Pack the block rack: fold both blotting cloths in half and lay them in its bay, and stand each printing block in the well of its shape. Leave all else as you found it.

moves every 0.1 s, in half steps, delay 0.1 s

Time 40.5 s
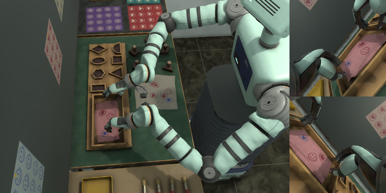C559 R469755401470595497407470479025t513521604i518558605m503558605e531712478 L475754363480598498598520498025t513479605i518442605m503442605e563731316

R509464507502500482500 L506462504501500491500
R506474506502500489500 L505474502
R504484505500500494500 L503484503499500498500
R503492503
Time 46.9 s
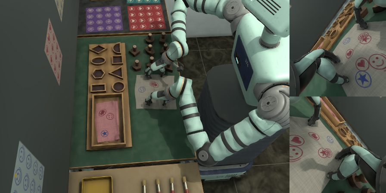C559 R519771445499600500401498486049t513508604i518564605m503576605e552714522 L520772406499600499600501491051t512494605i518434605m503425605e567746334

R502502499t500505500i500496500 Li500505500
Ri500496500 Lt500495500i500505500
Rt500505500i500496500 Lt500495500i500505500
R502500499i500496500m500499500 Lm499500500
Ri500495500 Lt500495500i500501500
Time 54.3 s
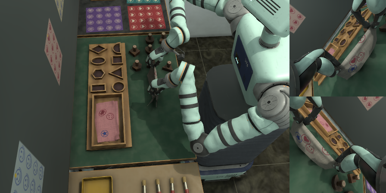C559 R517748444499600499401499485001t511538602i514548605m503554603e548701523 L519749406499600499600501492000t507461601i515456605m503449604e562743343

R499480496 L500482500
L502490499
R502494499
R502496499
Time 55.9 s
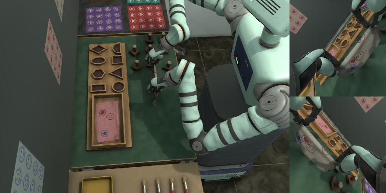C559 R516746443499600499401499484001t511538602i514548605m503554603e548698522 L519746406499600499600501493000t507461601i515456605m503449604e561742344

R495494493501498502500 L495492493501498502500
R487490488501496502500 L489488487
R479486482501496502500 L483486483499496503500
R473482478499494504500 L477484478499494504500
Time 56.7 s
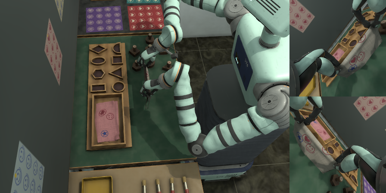C559 R506741436495600499402495479001t511538602i514548605m503554603e543698517 L509742399495600499600505498000t507461601i515456605m503449604e558739340

R456492461499500509500 L458492460498500507500
R458494460499500509500 L456492461499500509500
R457494458499500509500 L455492459500500511500
R455494459500500511500 L455492459500500511500
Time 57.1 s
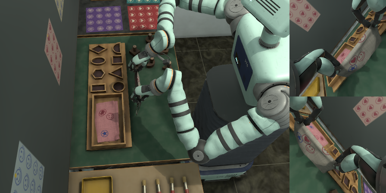C559 R495740427489599499403489479001t511538602i514548605m503554603e538701509 L499741390489599498599511498000t507461601i515456605m503449604e557735333

R455494459500500511500e481506458 L453494459499500509500
R453494459498500511500 L453494459499500509500
R453494459497500510500 L455494459501500508500
R453492459499500509500 L458494460501500508500
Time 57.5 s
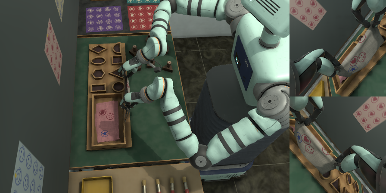C559 R484740418483598498404483479001t511538602i514548605m503554604e533702499 L488740381483598497598517498000t507461601i515456605m503449604e557731326

R455492463500500511500 L457492463500500511500
R458494466499500509500 L457492464500500511500
R459494470499500509500 L461494467499500509500
R463496473499500509500 L464496471500500506500
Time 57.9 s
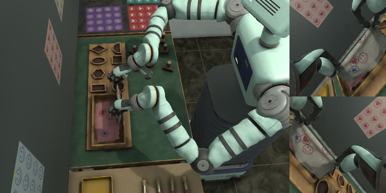C559 R474739410477597498405477479001t511538602i514548605m503554604e530703489 L478739373476597497597523498000t507461601i515456605m503449604e557728322

R465498474498500507500 L464498472500500506500
R465500474498500507500 L464498472500500506500
R465500474498500507500 L465498474498500507500e494484494
R466498476498500507500 L466498476498500507500
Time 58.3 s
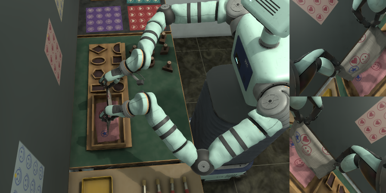C559 R465739404473596498406473479001t511538602i514548605m503554604e529704481 L469740367472596497596527498000t507461601i515456605m503449604e557726320

R467500478498500507500 L466498476500500506500
R468502482498500507500 L467500480500500506500
R473504489498500507500 L474504486
R476506494500500506500e498498477 L478506491499500504500
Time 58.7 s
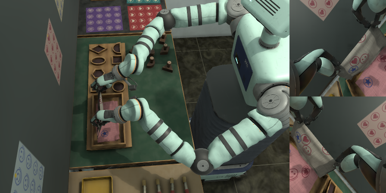C559 R457740399469595497407469479001t511538602i514548605m503554604e528704473 L461740362469595496595531497000t507461601i515456605m503449604e555723320

R480508497499500504500 L480506497499500504500
R482508498499500504500 L482508498499500504500
R485506501499500504500 L485506499499498504500
R490504502 L487504500
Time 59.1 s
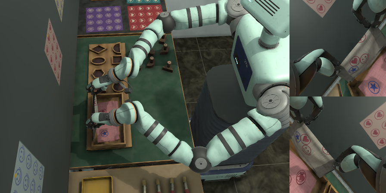C559 R452742398466594497408466479001t511538602i514548605m503554604e528704469 L456743361466594496594534497000t507461601i515456605m503449604e554723321

R494502500499500503500 L494502502499500503500
R496498501
L503498501
R503496501
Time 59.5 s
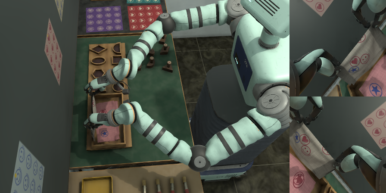C559 R450743398465594496409465479001t511538602i514548605m503554604e528704468 L454744361465594496594535498000t507461601i515456605m503449604e553723323

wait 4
R503496503 L503494501
R504496505 L501494504
hold
hold
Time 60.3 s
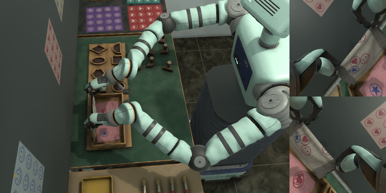C559 R450743398465594496409465479001t511538602i514548605m503554604e528704468 L454744361465594496594535498000t507461601i515456605m503449604e553723323

hold
hold
R503500503 L503500503
R503504508 L504504505
R503508509 L505508507
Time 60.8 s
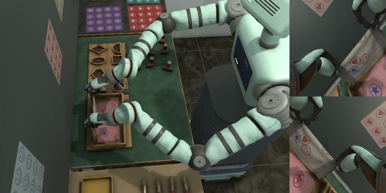C559 R450744399465594496409465479001t511538602i514548605m503554604e528704468 L454744361465594496594535498000t507461601i515456605m503449604e553723323

R507512508 L505510509
R511512507 L509512507
R513512508 L513512506
R517512505 L517512505
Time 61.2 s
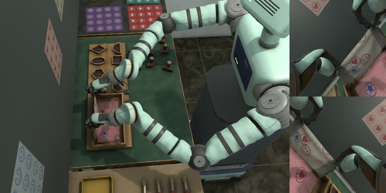C559 R452747400465594496409465479001t511538602i514548605m503554604e528706470 L455747363465594496594535498000t507461601i515456605m503449604e554725324

R518510504 L518512502
R518510502 L518512502
R518510502 L518510502
R518512502 L518510502501500497500
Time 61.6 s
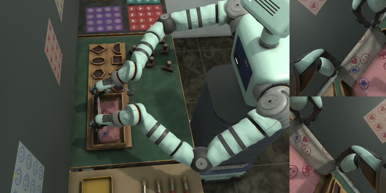C559 R455750400465594496409465479001t511538602i514548605m503554604e529709472 L458751363465593495594535498000t507461601i515456605m503449604e556728323

R518512504499500498500 L518510502
R518510504e501502504 L518510502
R518510504 L518510502
R518510502 L520510501
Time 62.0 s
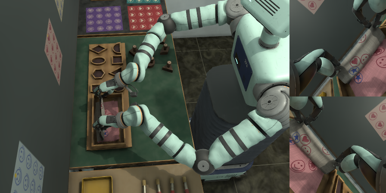C559 R458753401465594496408465480001t511538602i514548605m503554604e530711474 L462754364466594496594534498000t507461601i515456605m503449604e558730322

R518512504501500497500 L520510503
R518510504 L518510502499500498500
R518510504 L518508502
R518510502 L518508502
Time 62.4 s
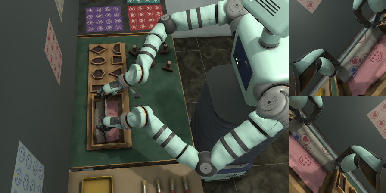C559 R462756401466594497408466479001t511538602i514548605m503554604e530713475 L466756364467594496594533498000t507461601i515456605m503449604e561732321

R518510502 L518510502501500497500e506502494
R518508502499500498500 L518510502
R518508504 L518510502
R518510504 L520510501
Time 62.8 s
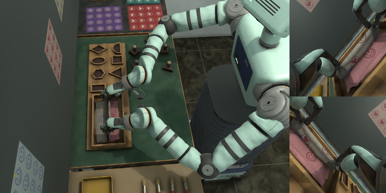C559 R466759401467594496408467479001t511538602i514548605m503554604e531715477 L469759364468595496595532498000t507461601i515456605m503449604e563734319

R518508502501500497500 L520510501
R515506501 L515508501
R511506502 L511504502499500498500
R510504503 L509502501
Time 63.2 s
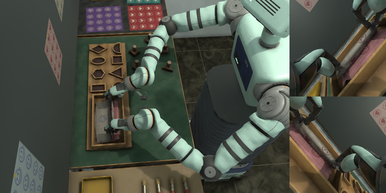C559 R469762402468595497407468479001t511538602i514548605m503554604e532717478 L473762364468595496595532498000t507461601i515456605m503449604e566736318

hold
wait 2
Rt504513494i503485494 Lt508489496i502512495
Rt503501499i503494498m500501501 L503496501t507500500i502503498m500498500
R503494501t502488502i503506500m500503502 Lt506513503i502490500m500495501
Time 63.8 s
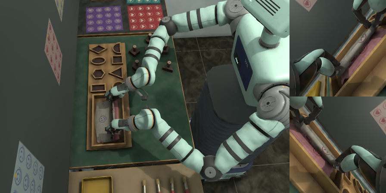C559 R470762402468595497407468479001t511538602i515548606m503554604e533718478 L473762364468595496595531498000t507461601i516456605m503449604e566736318

Rt500483502i501510500 Lt504518503i500486500m500494501
Rt500482502i501512500 Lt504519503i500485500m500495501
Rt500490501i500507500m500501500 Lt501511501i500492500
Rt500497500i500502500m500501500 Lt500504501
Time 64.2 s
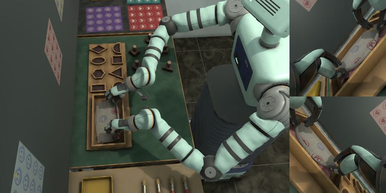C559 R470762402468595497407468479020t513524604i518556605m503557605e533717478 L473762364468595496595531498019t512476604i517444605m503443605e566736318

Li500500501
Lt500499500
R503496501 L503494501
R503492501 L503490501
R505486502499500498500 L504486501501500497500
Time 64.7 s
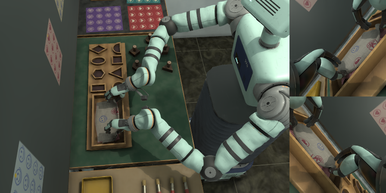C559 R470762402468595497407468479025t513521604i518558605m503558605e533717478 L473762364468595496595531498025t513479605i517441606m503442605e566736318

R505480502500500494500 L506480500502500493500
R505472502501500491500e490478502 L508472499501500491500
R508464505500500489500 L509466497500500489500
R510456509502500487500 L511458496502500487500
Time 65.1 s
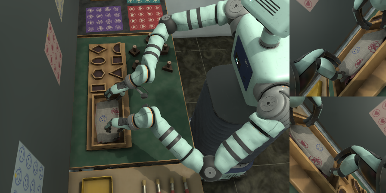C559 R470758402472596497406472479024t513521604i518558605m503558605e532715479 L474759364472596497596527498025t513479605i517442606m503442605e565735318

R510454511502500487500 L511454496502500487500
R510458511502500487500 L511458494502500487500
R509466507502500489500 L509466497500500489500
R506480504502500493500 L506478498500500494500
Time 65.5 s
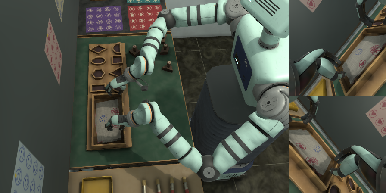C559 R473750404482598498404482479024t513521604i518558605m503558605e530709481 L477750363482598498598518498025t513479605i517442606m503442605e562731316

R503488503 L504488499e493488498
hold
hold
hold
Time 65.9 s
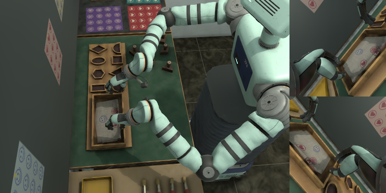C559 R473747405485599499403485479024t513521604i518558605m503558605e529707481 L477748362485599498599515498025t513479605i517442606m503442605e561728316

R508498516499498498500t500495500i500505500m500505500 L511494502499502498500t500506500i500495500m500495501
R515498535499496498500t500489500i500511500m500511500 L523492500t500511500i500489500m500489501
R523496551501494496500t500490500i500510500m500510500 L533490498499502498500t500516500i500484500m500484500
R529496564502492493500e515488565 L540488498501504496500t500518500i500482500m500482500
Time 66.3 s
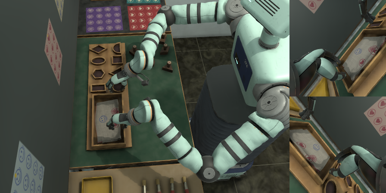C559 R475747408485599498404485477032t513517604i518562606m503562605e530708486 L480747362486599498599514497033t513484605i517437606m503438606e562729315

R532496571502490493500 L544486497500504494500t500519499i500482499m500482499
R534498577502490493500 L547484496500504494500t500517499i500487499m500483500
R533498579502490493500 L548484497501506496500i500490498
R533496579502490493500 L546486498501506496500i500495499
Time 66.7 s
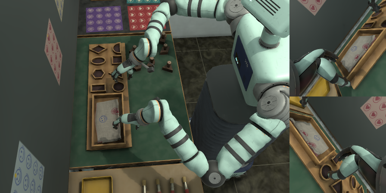C559 R481747423490599498405490471045t513510604i518568605m503569605e535705502 L489745362489599498599511494077t513505604i518416605m503416605e566728310

R532500578502490493500 L545488496500504494500
R531504574502492493500 L547488496499504492500
R530508572502492493500 L549488495499506492500
R527510569501492496500 L549488495502506493500
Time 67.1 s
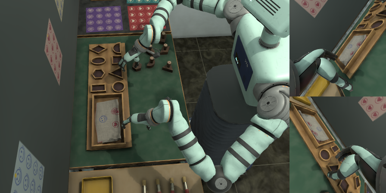C559 R488748440494600499407494464046t513510604i518568605m503569605e544702518 L499743361493600498599507490081t513510603i518411604m503410606e569728306

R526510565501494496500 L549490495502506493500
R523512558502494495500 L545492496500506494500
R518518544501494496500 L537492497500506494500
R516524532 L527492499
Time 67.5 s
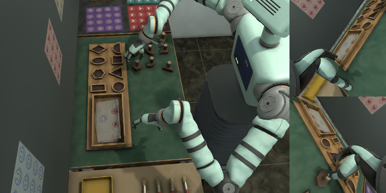C559 R494751455498600499409497459046t513510604i518568605m503569605e554698529 L510741360497600499599503486081t513510603i518411604m503410606e574726300

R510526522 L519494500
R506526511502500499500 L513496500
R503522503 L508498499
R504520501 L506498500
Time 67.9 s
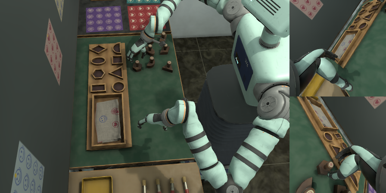C559 R496757460499600499410499457046t513510604i518568605m503569605e558699532 L514740360498600499599501485081t513510603i518411604m503410606e575724298

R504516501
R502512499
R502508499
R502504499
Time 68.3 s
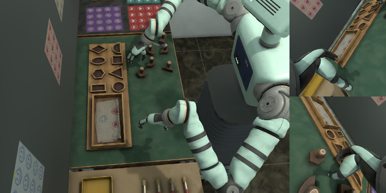C559 R496761460499600499410499457046t513510604i518568605m503569605e558702531 L515740360499600499599501484081t513510603i518411604m503410606e575724298

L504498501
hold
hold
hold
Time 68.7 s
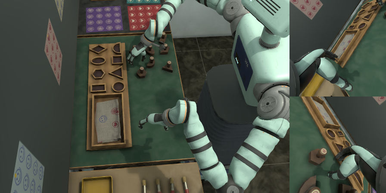C559 R496762460499600499410499457046t513510604i518568605m503569605e558702531 L515740360499600499599501484081t513510603i518411604m503410606e576724298

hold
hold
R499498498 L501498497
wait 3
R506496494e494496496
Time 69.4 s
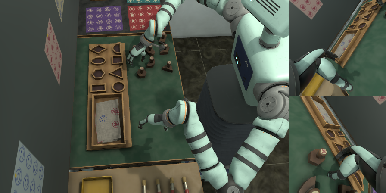C559 R496762460499600499410499457046t513510604i518568605m503569605e558703531 L515740359499600499599501484081t513510603i518411604m503410606e576724298

R510494486
R513494478
R518496472
R518496468
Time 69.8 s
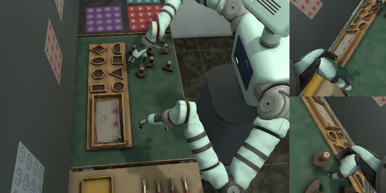C559 R498762456499600500409499457046t513510604i518568605m503569605e557703530 L515741359499600499599501484081t513510603i518411604m503410606e576724298

R519498470
R518498474
R514496480
R508496487
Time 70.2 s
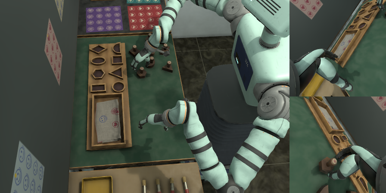C559 R501762450499600500410499457046t513510604i518568605m503569605e555705527 L515741359499600499599501484081t513510603i518411604m503410606e576724298

R505498492
hold
R504496499
hold
hold
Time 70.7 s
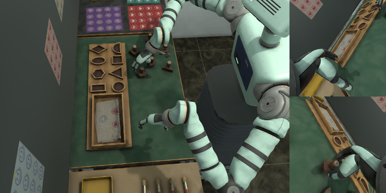C559 R502762448499600499410499457046t513510604i518568605m503569605e554706526 L515740359499600499599501484081t513510603i518411604m503410606e576724298

Rt500504500i500497500m500497500
Rt500506500i500495500m500495500
Rm500495500
Rt500505500i500495500m500495500
Rt500504500i500495500m500495500
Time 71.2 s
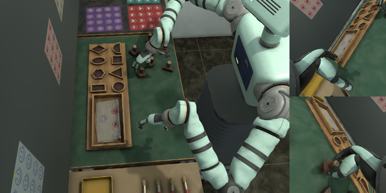C559 R502762448499600499410499457036t513515604i518564605m503564605e554706526 L515740359499600499599501484081t513510603i518411604m503410606e576724298

Rt500504500i500494500m500495500
Rt500504500i500494500m500495500
Rt500504500i500494500m500495500
Rt500504500i500494500m500495500
